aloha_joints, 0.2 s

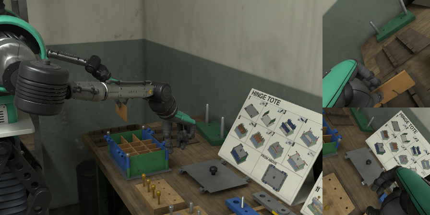R joints 46 87 -61 115 79 -41 4, 436 -329 203, 0 0 -100, 90 43 0, 31, tips 15 24 124, 24 70 125, 6 70 125, -10 40 66, -22 39 60. L joints 40 73 -59 109 42 -47 48, 486 315 145, 5 0 -100, -100 2 -5, 0, tips 15 -39 124, 23 -52 126, 5 -52 125, -10 -41 58, -21 -40 53. Torso joints 420. Base. Camera -39 -1276 664, 39 87 -31, 91 -41 0
[0.694, 1.267, -1.033, 1.910, 0.724, -0.815, 0.842, 0.00, 0.015, -0.039, 0.124, 0.023, -0.052, 0.126, 0.005, -0.052, 0.125, -0.010, -0.041, 0.058, -0.021, -0.040, 0.053, 0.810, 1.514, -1.056, 2.000, 1.383, -0.719, 0.071, 0.32, 0.015, 0.024, 0.124, 0.024, 0.070, 0.125, 0.006, 0.070, 0.125, -0.010, 0.040, 0.066, -0.022, 0.039, 0.060, 0.420, 0.000, 0.000, 0.000]

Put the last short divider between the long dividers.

[0.732, 1.282, -1.023, 1.957, 0.833, -0.813, 0.696, 0.00, 0.017, -0.056, 0.118, 0.022, -0.043, 0.122, 0.005, -0.044, 0.121, -0.010, -0.042, 0.057, -0.021, -0.041, 0.052, 0.810, 1.513, -1.056, 1.999, 1.383, -0.720, 0.071, 0.33, 0.015, 0.024, 0.124, 0.024, 0.070, 0.125, 0.006, 0.070, 0.125, -0.010, 0.040, 0.066, -0.022, 0.039, 0.060, 0.420, 0.000, 0.000, 0.000]
